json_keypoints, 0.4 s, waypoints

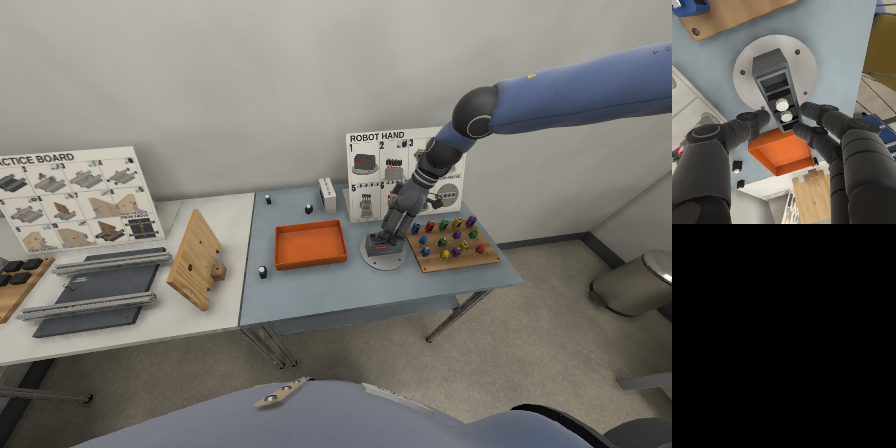R 568 -104 98, -15 35 -93, -98 10 20, 34, tips 0 -30 176, 15 30 178, -15 23 177. Base. Camera 133 2 612, 65 6 -75, 9 -100 0
{"arm": {"points": [586.5, -145.9, 209.1, 594.4, -106.8, 92.8, 542.0, -101.6, 103.4], "thumb": [0.0, -29.6, 176.2], "index": [15.2, 30.0, 178.0], "middle": [-15.2, 23.3, 176.9]}, "base": [0.0, 0.0, 0.000]}

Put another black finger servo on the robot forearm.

{"arm": {"points": [581.0, -129.5, 225.4, 588.9, -90.4, 109.1, 536.5, -85.2, 119.6], "thumb": [0.0, -29.1, 176.2], "index": [15.2, 27.6, 177.7], "middle": [-15.2, 27.3, 177.9]}}
